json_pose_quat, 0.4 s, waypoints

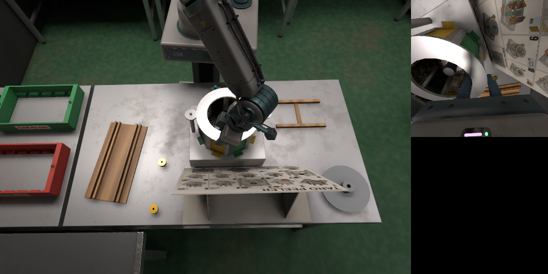R 508 120 188, -7 -33 -94, 98 -19 -1, 34. Base. Camera 826 125 848, -42 -7 -90, -11 99 -3
{"arm": {"position": [0.508, 0.120, 0.188], "rotation": [0.105, 0.759, 0.628, -0.137], "gripper": 0.034}, "base": [0.000, 0.000, 0.000]}

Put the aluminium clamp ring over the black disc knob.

{"arm": {"rotation": [0.101, 0.759, 0.629, -0.136], "gripper": 0.050}}
